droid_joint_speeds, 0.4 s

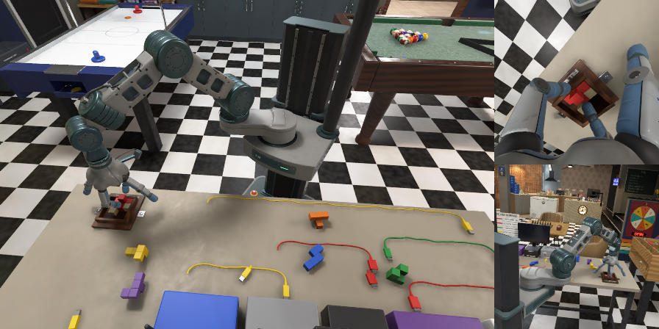R joints 60 -40 39 85 1 55 -47, 569 -302 55, 1 -1 -100, 89 45 0, 36, tips 0 -28 158, 112 0 148, 0 27 158, -113 0 147. Torso joints 558. Base. Camera 748 293 695, -59 -37 -72, -54 84 1

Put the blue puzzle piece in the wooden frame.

[-0.04, -0.11, -0.30, 0.23, -0.03, 0.08, 0.28, 0.54, 0.000, -0.014, 0.000, 0.012, 0.000, -0.010, 0.000, 0.013, 0.000, -0.012, 0.000, -0.011, 0.000, 0.000, 0.000, 0.000]
